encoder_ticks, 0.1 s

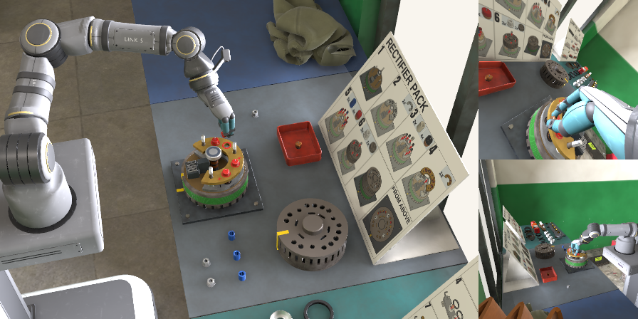R joints 99 -69 87 101 36 65 64, 487 55 117, 8 -3 -100, 26 -96 5, 0, tips 14 30 104, 14 49 105, 5 37 57. Torso joints 495. Base. Camera 315 -1001 1279, 12 64 -76, 98 -21 -2
3170,1260,3035,3198,2459,2785,2772,0,14,30,104,14,49,105,5,37,57,495,0,0,2048

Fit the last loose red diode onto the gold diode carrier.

3183,1258,3044,3157,2460,2810,2790,0,14,33,103,14,46,104,5,37,56,495,0,0,2048
